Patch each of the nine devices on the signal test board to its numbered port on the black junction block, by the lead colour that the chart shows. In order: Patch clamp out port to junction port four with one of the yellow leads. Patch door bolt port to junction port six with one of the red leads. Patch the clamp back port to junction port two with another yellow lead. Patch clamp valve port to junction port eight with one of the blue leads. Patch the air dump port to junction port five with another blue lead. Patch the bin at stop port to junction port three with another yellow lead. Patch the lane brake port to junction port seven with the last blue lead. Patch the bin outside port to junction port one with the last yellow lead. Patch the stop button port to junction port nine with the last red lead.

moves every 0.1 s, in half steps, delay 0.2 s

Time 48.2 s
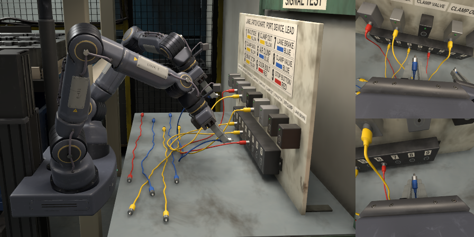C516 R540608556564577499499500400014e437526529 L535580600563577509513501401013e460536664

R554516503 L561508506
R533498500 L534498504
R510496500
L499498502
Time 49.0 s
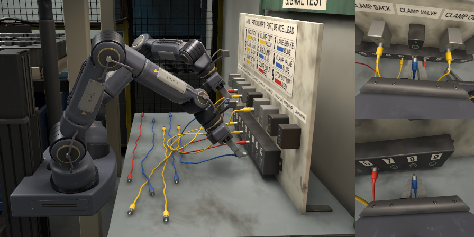C516 R552618556564577501503500400014e452531532 L551585599564577502502500400013e469543663

L499500502
hold
hold
hold
R519500502 L515498501
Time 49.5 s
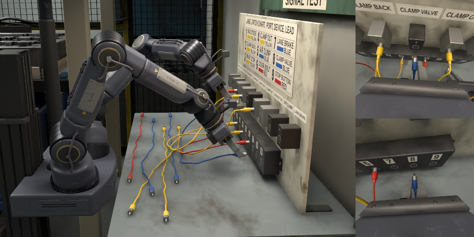C516 R552618556564577501503500400014e452531532 L551585600564577502503500400013e469543663

R537500501 L533496502
R537502501 L537498501
R527498502 L527498502500500498500
R521496501 L519496502
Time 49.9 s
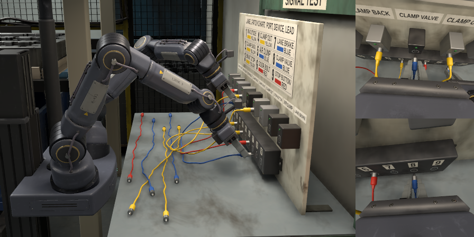C516 R557618556564577501502500400014e455532533 L556585600563577502503500400013e471545662

R523498501 L521498501
R523498501 L523498501
R525498502 L523498501
hold
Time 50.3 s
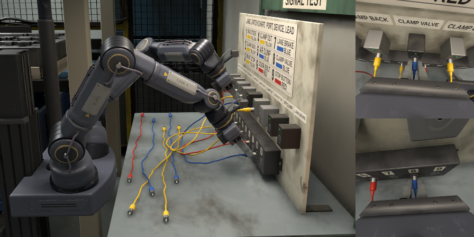C516 R560618556563578501502500400014e459535533 L559585600563578502503500400013e473547659

R515498501
R506498501 L502498501e502502508
R498498500 L494498501
R496498501 L492498500
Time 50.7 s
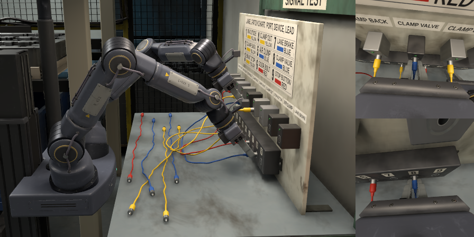C516 R561618556563578501502500400014e460535533 L560585600563578502503501400013e474548659

hold
hold
R496498501
hold
hold
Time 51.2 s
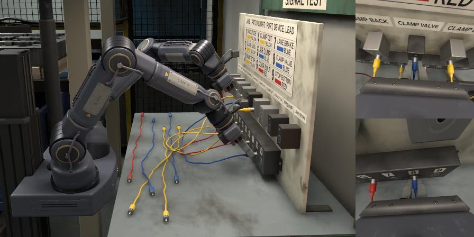C516 R561618556564577501503500400014e459534533 L560585600564577502503500400013e474547660

hold
R498498500
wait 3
R496498501500500500511 L492496500500500502511
hold
hold
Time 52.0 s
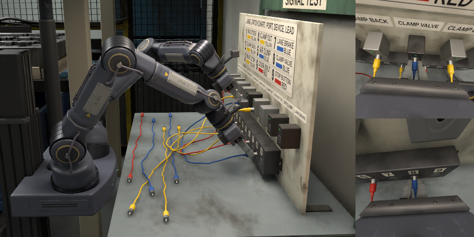C516 R561618556564577502503500400014e458534533 L560585600564577502503500400013e474547660

hold
hold
hold
L500500502
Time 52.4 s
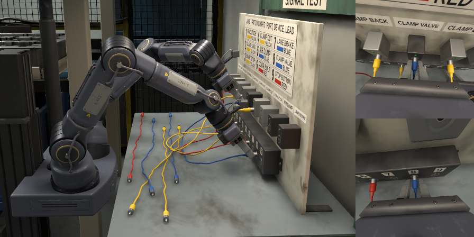C516 R561618556564577502503500400025e458534533 L559585600564577502502501400023e474547660

R484492500 L486492501
R459478500500500498500 L463478501
R440454498 L437464505500498498500
R435430493500498498504 L420460511500494498504
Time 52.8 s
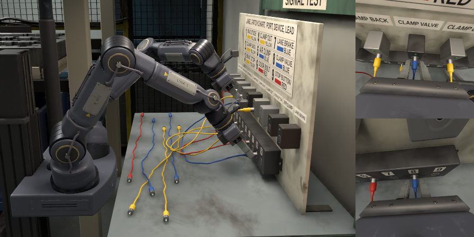C516 R560618556564577502503500400025e457534533 L558585600564577502503501400024e473546660

R440412490 L416468528500486500500
R449406485500500500505 L419484548500478502506e448468533
R455402482500502502500 L424498568500470502500e447472537
R454402480500506502500 L427506575500466500500e447474535
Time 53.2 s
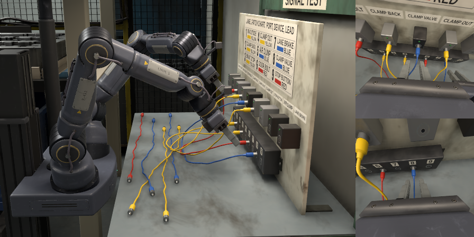C516 R547604555565576502503500400025e442527528 L543577602564576505508500400028e463538665

R443414477500514500500 L434510577500466500500
R431434469500526500500 L439514578500466502500
R426458466500534500500 L437514581500464502500
R430480467500536500500 L439514578500464500500
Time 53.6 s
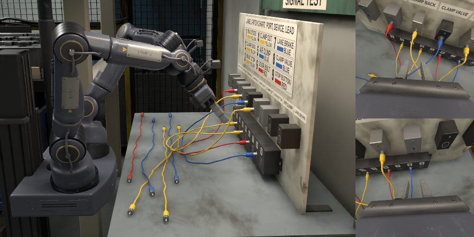C516 R536585550565576499498500400030e426525524 L528578617562576519530500405030e451532673

R435498470500538500500 L439514580500464500500
R438510472500538500500 L440514578500466502500
R440516471500538500500 L439514578500466502500
R440518471500538500500 L439514578500464500500
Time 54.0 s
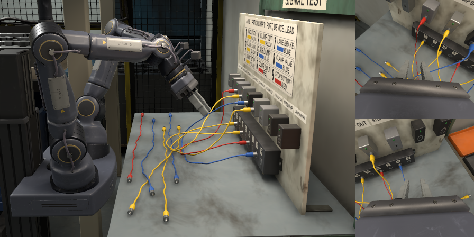C516 R521579543562576482473500404030e414525522 L515582634555576535554500416030e438528678

R440518473500538500500 L439514578500464500500
R440518473498538500500 L439514578500466502500
R440520473498538500500 L439514578500466502500
R441520475500538502500 L439512578500464500500
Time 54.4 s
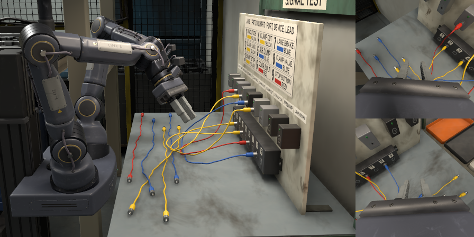C516 R509583537555576466447501415030e409525520 L502585651544576547574500432030e425526680

R443520475500538502500 L440514574500466500500
R442522473500538500500 L440516576500466500500
R444528472500538500500 L442520576500464500500
R446532472500538500500 L445526573500464500500
